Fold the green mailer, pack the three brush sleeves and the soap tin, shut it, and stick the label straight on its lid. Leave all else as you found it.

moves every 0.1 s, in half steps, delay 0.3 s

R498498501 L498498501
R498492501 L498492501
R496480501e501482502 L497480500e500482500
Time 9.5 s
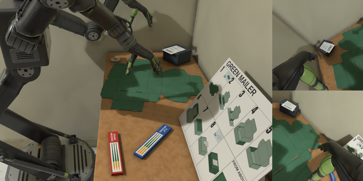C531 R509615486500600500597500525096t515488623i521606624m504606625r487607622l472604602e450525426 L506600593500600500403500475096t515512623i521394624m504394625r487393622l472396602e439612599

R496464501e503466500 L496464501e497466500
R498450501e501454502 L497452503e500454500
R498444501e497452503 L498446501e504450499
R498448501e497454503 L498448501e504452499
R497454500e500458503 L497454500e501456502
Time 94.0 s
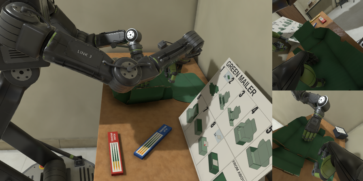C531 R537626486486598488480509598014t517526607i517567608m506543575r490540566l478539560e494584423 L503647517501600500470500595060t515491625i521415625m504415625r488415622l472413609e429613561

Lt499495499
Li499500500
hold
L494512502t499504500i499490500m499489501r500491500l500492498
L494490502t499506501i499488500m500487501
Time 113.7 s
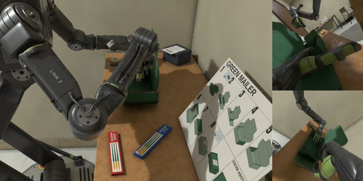C531 R505609463500600507500493600014t517526606i517568607m506543575r490540566l478539559e474594377 L500654533507593463485537592096t623496534i527356597m504346602r482355597l458377584e424613566

R498500501 Ll508494494
L493512501l509495494
Ll507495494
Ll501496494
Ll493497495
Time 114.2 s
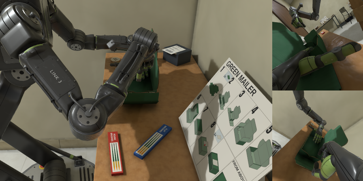C531 R505609463500600507499493600014t517526606i517568607m506543575r490540566l478539559e474594377 L500654533507593463485537592096t623496534i527356597m504346602r482355597l461380589e424613566

Ll491499498
Ll492502502
Rt500499501i500501502 Ll493504505
Rt501495508i499507510m499501508r500500503l501499501 Ll495504505
Rt502482516i500521517m498509529r499499521l502496511 Ll499504505
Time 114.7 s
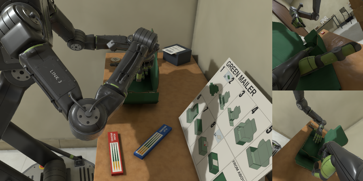C531 R505610464500600507499493600014t517526606i517568607m506543575r490540566l478539559e474594377 L500654534507593463485537592096t623496534i527356597m504346602r482355597l461374580e424613566

Rt499470516i501528515m498536546r497521548l500507536 Ll506504506
Rt498469509i504528506m498558540r497553551l495538547 Ll510500502
Rt497479501i504516500m499552520r498560532l490564531 Ll510497497
Ri503507499r500542509l493552509 Ll509495494
Rt499496499i502502499m500511499r501519499l498528495 Ll504496494
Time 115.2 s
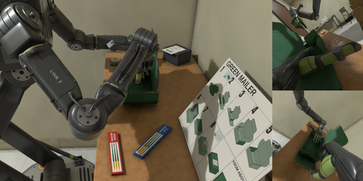C531 R505610463500600507499493600046t519510622i517589625m505552605r489540590l480535574e474594377 L500654534507593463485537592096t623496534i527356597m504346602r482355597l456379587e424613566

Rr500511499l501511495 Ll497496495
R499500498t499508501i500496500m501495500r500498499l501491504 Ll491497496
R501504479t500517501i500490500m501488500r500490499l500495502 Ll491498496
R502510452503498500500t500515501m500488500l500494503 Ll491499496
R505516427503496500500t500512500i500494499m500488500r500489500l500495502 Ll491499496
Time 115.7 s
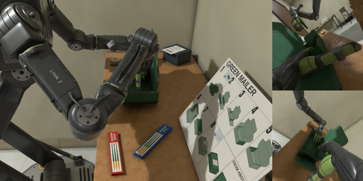C531 R505610464500600507499493600096t515488623i521602625m503605625r488603622l472600604e474594377 L500654534507593463485537592096t623496534i527356597m504346602r482355597l467376584e424613566

R505524414503494500500i500493499m500495500r500494500l500496501
R503536433503496500500i500496500m500495500r500495500l500496501 Ll498497496
R501550463503498500500i500496500m500496500r500497500 Ll506496495
R500552487t500504500i501500500m500499500 Ll509496495
R500548500t500511500i500496500m500498500 Ll511500502
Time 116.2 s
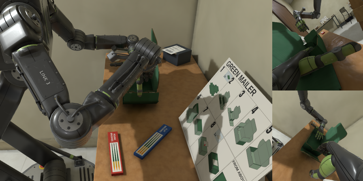C531 R506613449500600509497491600068t515507624i521590626m504590625r488589622l472590609e465591366 L500654534507593463485537592096t623496534i527356597m504346602r482355597l453375581e424613566

R497530513t500503500i500499500 Ll512506509
R496510524t500496500i500499500
R495494532500500500500 Ll502508510
R495486535503500500500 Ll495510510
R493486536 Ll495508508
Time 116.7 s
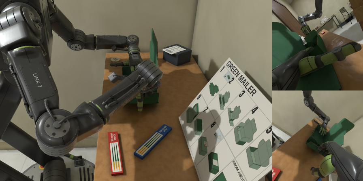C531 R507626445500599511496489599055t515515624i521585626m504585625r488586622l472588609e459593364 L500654533507593463485537592096t623496534i527356597m504346602r482355597l465373580e424613566

R493488536 Ll494503502
R496494537503500500500m500502501 Ll491495494
R496500537506500501500 Ll491493492
R496504549513500500500 Ll492493491
R495506563518500500500 Ll498494491
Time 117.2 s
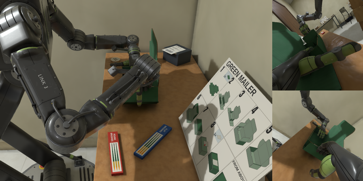C531 R506623454500599513496487599062t515508624i521585626m504585625r488586622l472588609e463596369 L500654533507593463485537592096t623496534i527356597m504346602r482355597l463384593e424613566

R494512569516500500500 Ll505496495
R493516568508500501500 Ll509495494
R493520558504500499500m500499500 Ll509495494
R494526543504500499500m500499499 Ll508496494
R494528528504500499500 Ll504496494
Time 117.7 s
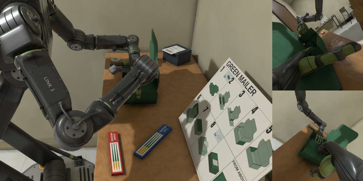C531 R505625468499597524496476597063t515508624i521585626m504586626r488586622l472588609e465603377 L500654533507593463485537592096t623496534i527356597m504346602r482355597l455375582e424613566

R496528514504500499500i499502500m500501500 Ll499501501
R497528505504500499500 Ll494507510
R498528501504500502500m500502501 Ll494509512
R499528496503500500500i500499500m500502501 Ll495509511
R499524493503500500500 Ll495509509
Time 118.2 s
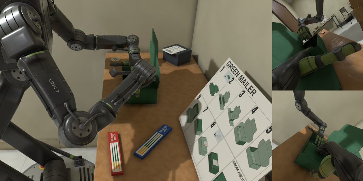C531 R504631479499596529496471596062t515508624i521585626m504584624r488586622l472588609e464608384 L500654534507593463485537592096t623496534i527356597m504346602r482355597l466370575e424613566

R499514493 Ll497507506
Ri501499500 Ll499502501
Rm500499500 Ll503496496
Ll506492492
R500502500t500505500i501500500m500500499r500495500l500495500 Ll508490489
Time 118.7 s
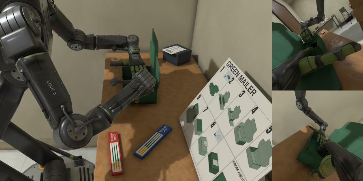C531 R504637478498595532496468594064t515508624i520586626m504587626r488586622l472588609e461610384 L500654534507593463486537592096t623496534i527356597m504346602r482355597l457382590e424613566

R503506507494500499500i500501500 Ll507491488
R507510515486500499500r500495500l500496500 Ll504494492
R504510515477500498500t500504500i499500500r500501500l500496500 Ll498499500
R502510509473500499500t500504500m500500501l500496500 Ll493504506
R500508503473500499500t500504500l500496500 Ll494509511
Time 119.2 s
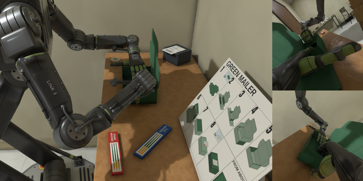C531 R504638479498595531496469595061t515511624i522587625m504587625r488583622l473584609e462610385 L500654534507593463485537592096t623496534i527356597m504346602r482355597l465373579e424613566

R498508501476502499500t500504500l500496500 Ll495509511
R497508503486500499500t500503500l500496500 Ll495509509
R498506501t500503500l500496500 Ll497507507
R497508500t500503500l500496500 Ll498499498
R497508500t500503500l500501500 Ll504496496
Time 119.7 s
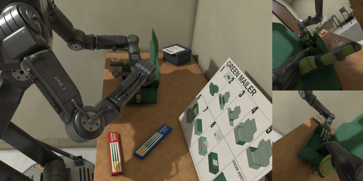C531 R505641480500599511496489599056t515516624i521587625m504588626r488585621l472579609e469608390 L500654534507593463485537592096t623496534i527356597m504346602r482355597l460377585e424613566

R499508498t500503500l500501500 Ll508495495
R500508497t500503500 Ll510495494
R500508497t500503500 Ll508494493
R499506498t500503500 Ll503494492
R497506497t500503500 Ll496497497
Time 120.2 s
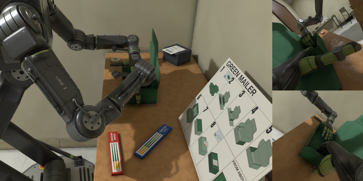C531 R505643480500600507495493600051t515521624i521587625m504587626r488585621l472576609e469608391 L500654534507593463486537592096t623496534i527356597m504346602r482355597l460379587e424613566

Ll492502503
R499502498t499503500 Ll494507509
Ll495509511
Rt500503500 Ll495507507
R499500498t500503500 Ll495503502
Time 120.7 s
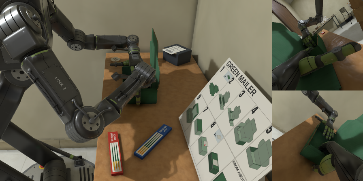C531 R505645480500600507495493600047t516525624i521587625m504587626r488585621l472577609e468609391 L500654534507593463485537592096t623496534i527356597m504346602r482355597l464372579e424613566

Rt500503500 Ll498497496
Rt500503500 Ll503496495
R500502500t500503500 Ll509495495
Ll510495494
Rt500502500 Ll509496494
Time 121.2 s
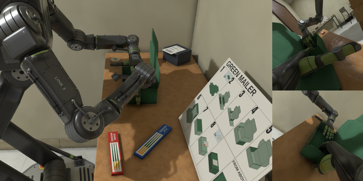C531 R505645479500600507495493600043t515529624i521587625m504587626r488585621l472577609e468609390 L500654534507593463486537592096t623496534i527356597m504346602r482355597l455380588e424613566

Rt500502500l500499500 Ll505498497
Rt500497500l500503500 Ll498502503
Rt501507497i500494500m500496499r500499500l500506500 Ll493503505
Rt502520492i500487499m500492499r500497500l500505500 Ll493504505
Rt504531485i500481498m500489498r500495500 Ll493504505
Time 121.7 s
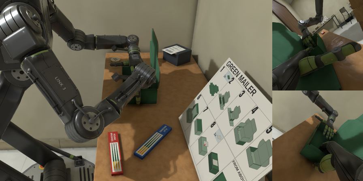C531 R505646479500600507495493600039t515533624i521587625m504587626r488585621l472577609e468609391 L500654534507593463485537592096t623496534i527356597m504346602r482355597l467373580e424613566

Rt503528487i500483498r500494500l500499500 Ll494505506
Ri500484498m500492499r500494500l500498500 Ll495505505
Ri499484497m500492498r500494499 Ll499503503
Rt502521490i499483497m500491498r500493499l500498500 Ll503496496
Rl500498500 Ll508495495
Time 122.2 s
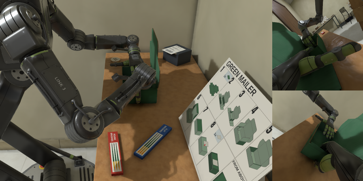C531 R505646479500600507496493600024t516541621i521579625m504581625r488582622l473583609e468609390 L500654533507593463486537592096t623496534i527356597m504346602r482355597l457378587e424613566

Rt503521490l500498500 Ll510495494
Ll509495494
hold
Ll498499498
Ll491500500
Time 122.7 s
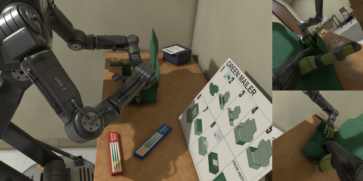C531 R505646478500600506495494600019t516543620i521577625m504578625r488578621l473579609e468609390 L500654533507593463485537592096t623496534i527356597m504346602r482355597l463377585e424613566

Ri500486497m500494498r500495499 Ll492501501
Ll493505505
Ll494507507
Rt503520490 Ll496506506
Rm501495499 Ll500505506
